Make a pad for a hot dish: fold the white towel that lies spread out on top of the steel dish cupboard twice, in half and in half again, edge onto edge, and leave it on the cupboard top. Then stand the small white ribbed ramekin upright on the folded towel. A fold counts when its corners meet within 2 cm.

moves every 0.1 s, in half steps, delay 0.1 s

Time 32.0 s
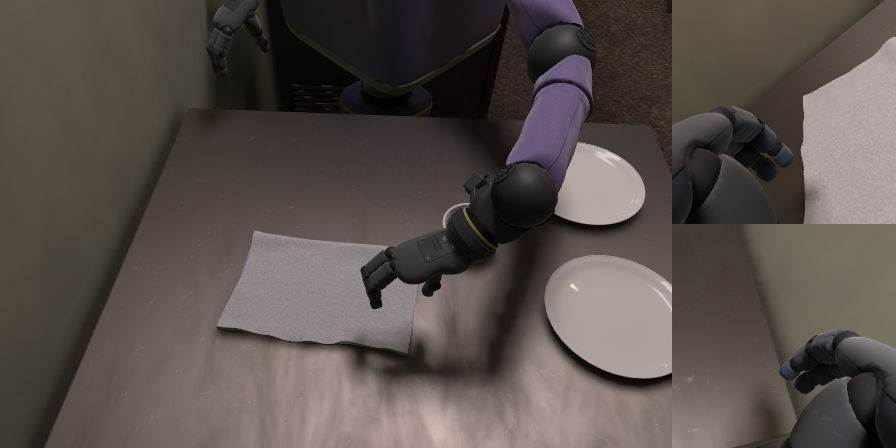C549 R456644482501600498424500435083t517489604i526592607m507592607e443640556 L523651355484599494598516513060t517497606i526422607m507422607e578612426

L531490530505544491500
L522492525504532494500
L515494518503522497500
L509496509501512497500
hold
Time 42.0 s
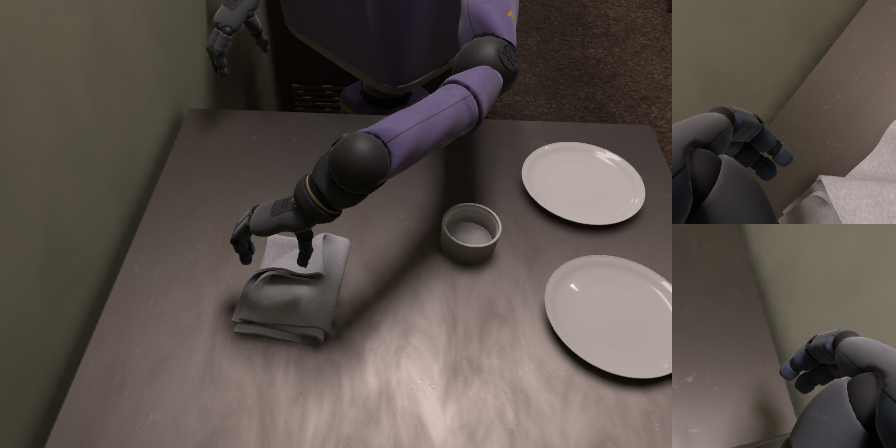C549 R456644482501600498424500435083t517489604i526592607m507592607e443640556 L480649368489598482599510489060t517498605i526422607m507422607e554615426

L538444467
L532456474
L521470484
L512484492
hold
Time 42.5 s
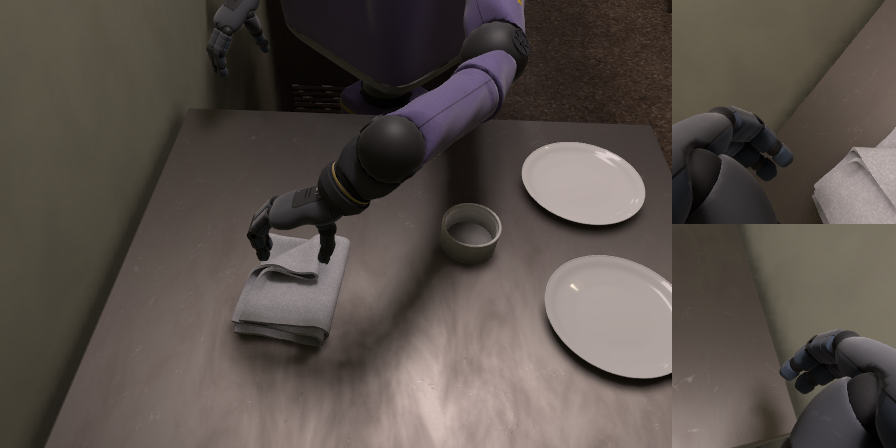C549 R456644482501600498424500435083t517489604i526592607m507592607e443640556 L487639361488598483599510489060t517498605i526422607m507422607e555609423

hold
L500496504
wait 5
L502510510500506509500e508506503
L504526518500510520500
L508540523502514528500
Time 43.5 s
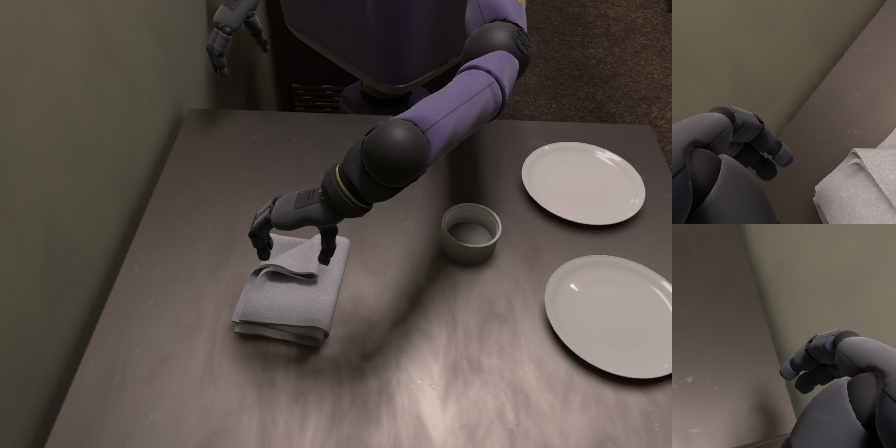C549 R456644482501600498424500435083t517489604i526592607m507592607e443640556 L487642363481597483598516486060t517498605i526422607m507422607e557611424

L506548524501518532500
L505542520500514529500
L503528516501510522500
L504512509501506513500
L501502506500502504500
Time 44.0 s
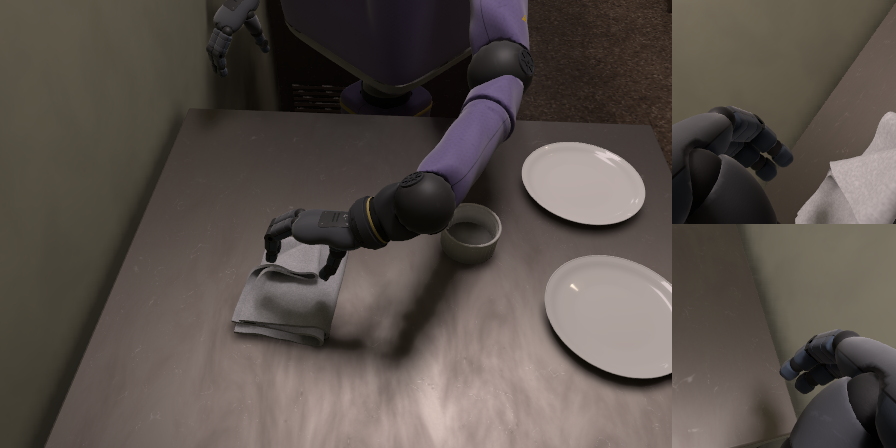C549 R456644482501600498424500435083t517489604i526592607m507592607e443640556 L487652366458590487589538475060t517498605i526422607m507422607e559619428

hold
hold
L503514512
L504532518
L497538523
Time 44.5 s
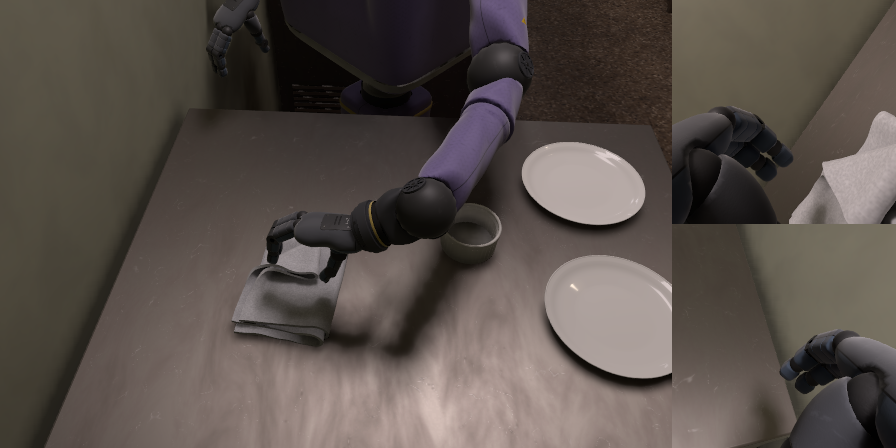C549 R456644482501600498424500435083t517489604i526592607m507592607e443640556 L487656368459590487589537475060t517498605i526422607m507422607e560622429

L489532525
L479518531
L472504535
L468496536
L468496536
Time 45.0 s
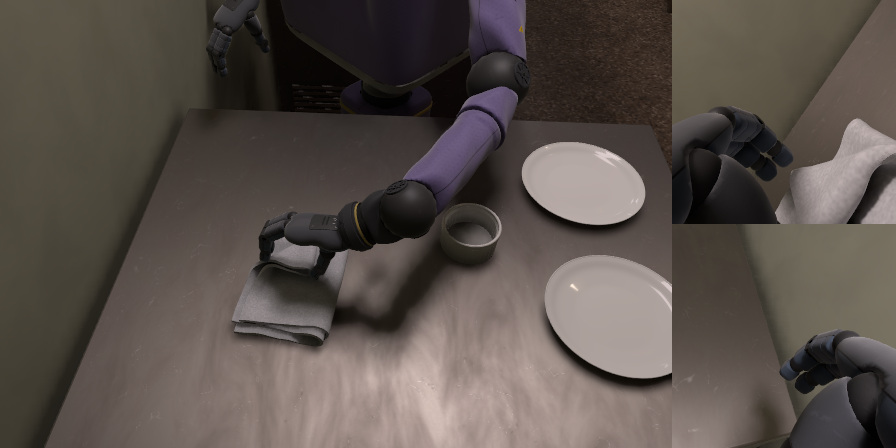C549 R456644482501600498424500435083t517489604i526592607m507592607e443640556 L481661375459590487589537475060t517498605i526422607m507422607e561627432

L468496536
L470496536
L469494538
L469492538e499504503
L469486538
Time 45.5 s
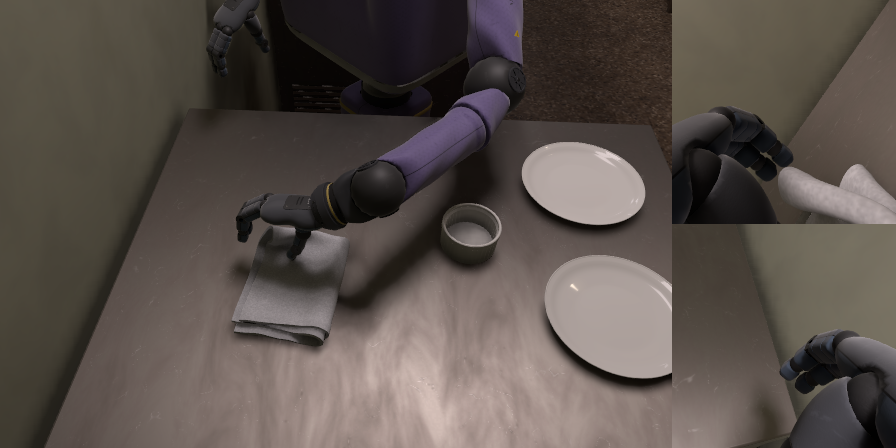C549 R456644482501600498424500435083t517489604i526592607m507592607e443640556 L472660385459590487589537475060t517498605i526422607m507422607e561630434

L471480537
L470478540
L473472537
L483454525499500498500
L501440506501498497500
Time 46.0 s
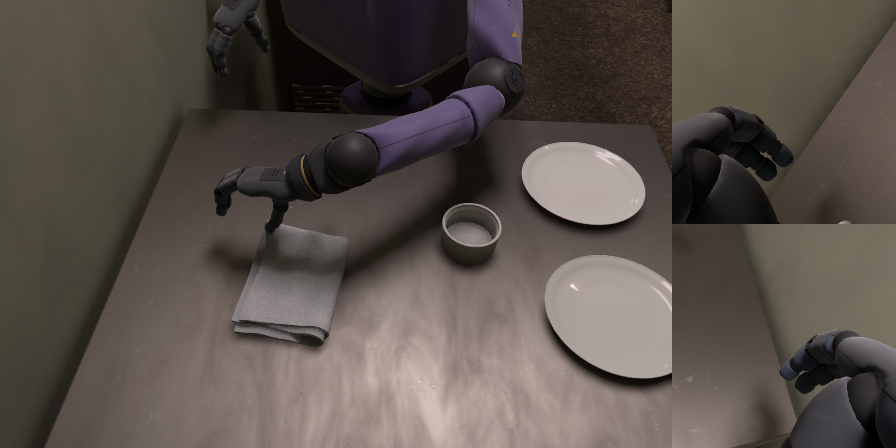C549 R455644482501600498424500435083t517489604i526592607m507592607e443640556 L465654393459590486590537475060t517498605i526422607m507422607e561630434

L526446475502496490500
L547456448502496484500
L558466434503494481500
L564470432504494480500
L564472432503492481500
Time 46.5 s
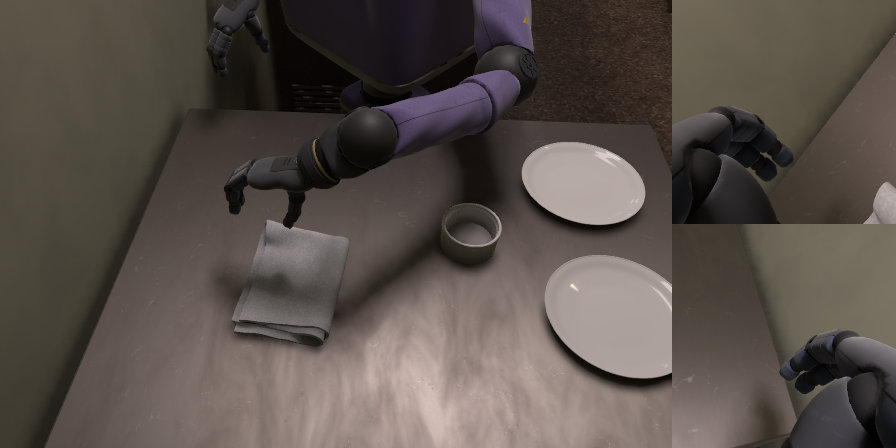C549 R456644482501600498424500435083t517489604i526592607m507592607e443640556 L476644381471595487594526480060t517498605i526422607m507422607e562622429

L559472436503492481500
L546478451502496484500
L532482468501498488500
L516490486499498494500
L505494498
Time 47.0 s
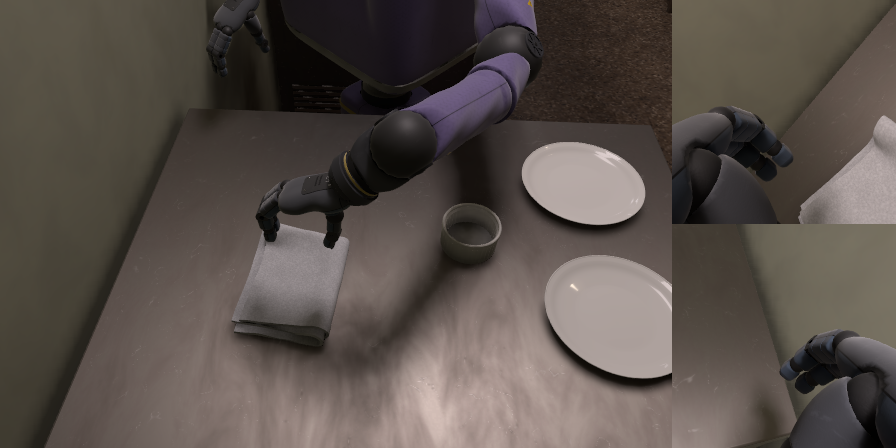C549 R456644482501600498424500435083t517489604i526592607m507592607e443640556 L489639368484598489598514485060t517498605i526422607m507422607e560611424

hold
hold
L519498509500504500500t500505501i500495500m500495500
L542500514501510497500t500513499i500486500m500486500
L571502521502516495500
L589504528503520492500
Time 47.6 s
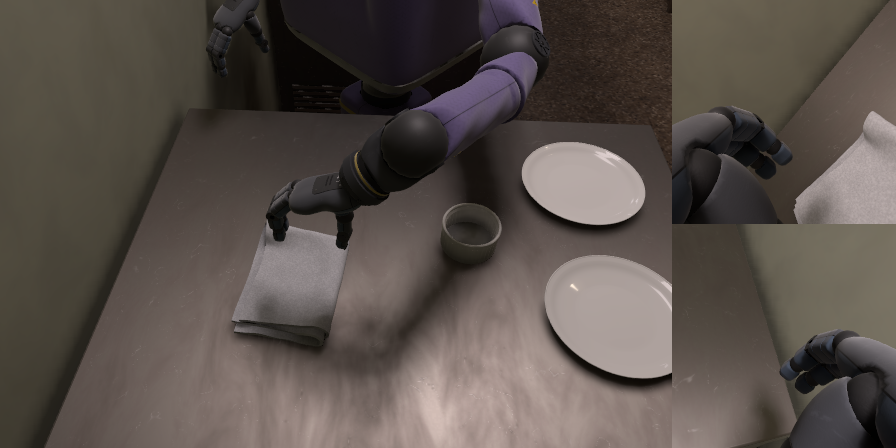C549 R456644482501600498424500435083t517489604i526592607m507592607e443640556 L495639369485598490597512480076t517505605i526414607m507414607e567612424

L602506531503524492500
L607506533503524492500
L610506534505524491500t500501500
L611506533505526491500e571476512
L609506532505526491500
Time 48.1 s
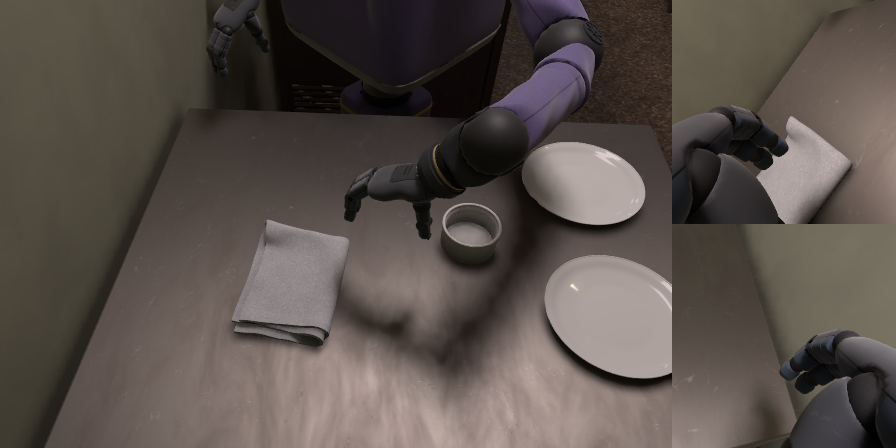C549 R456644482501600498424500435083t517489604i526592607m507592607e443640556 L520641376491599494592506462083t517511604i526408607m507408607e583610427

L609506532505526491500
L604506532503524492500
L595506530503520492500
L572502524503516492500
L549500517502512495500
